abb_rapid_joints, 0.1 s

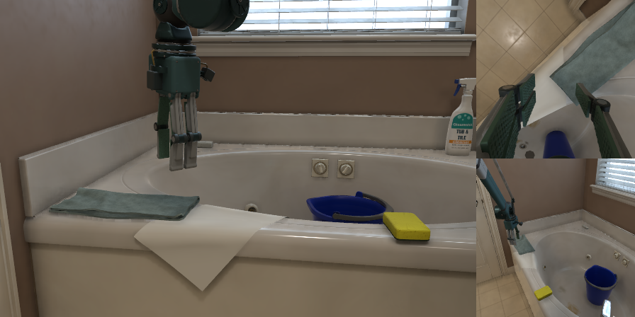R joints -19 47 139 -2 85 -71, 894 291 660, 9 0 -100, 100 1 9, 78. Torso joints 22. Camera 130 692 847, 78 -59 -23, -60 -80 0
MoveAbsJ [-19.2,46.6,139.5,-1.6,85.2,-71.5], vmax, fine, tool0;
g_MoveTo 77.8;
Set_torso [22.2];

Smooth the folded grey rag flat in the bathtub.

MoveAbsJ [-19.9,42.6,137.4,-2.5,82.9,-70.6], vmax, fine, tool0;
g_MoveTo 90.1;
